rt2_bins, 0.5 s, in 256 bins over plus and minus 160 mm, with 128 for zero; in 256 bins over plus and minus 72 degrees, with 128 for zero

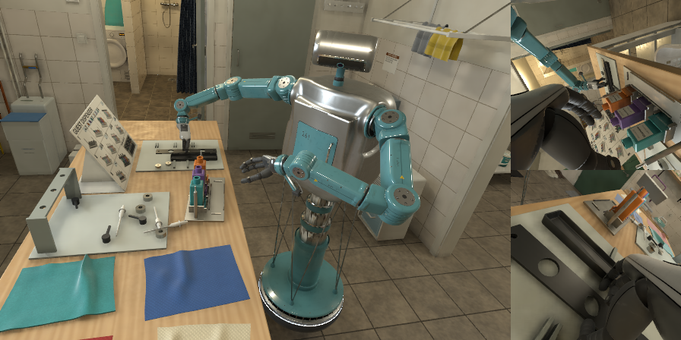R 368 -582 10, 0 0 -100, 48 88 0, 30, tips 15 16 107, 16 78 108, 6 44 74. L 465 -4 200, 70 -54 -47, 60 80 -2, 59, tips 15 -10 125, 24 -84 126, 7 -84 126. Base. Camera 1053 694 740, -58 -64 -49, -77 63 8

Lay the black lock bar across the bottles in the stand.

0 128 127 124 128 128 128 174 128 128 128 128 128 128 128 128 128 128 128 128 128 128 128 97 128 128 128 128 128 128 128 128 128 128 128 128
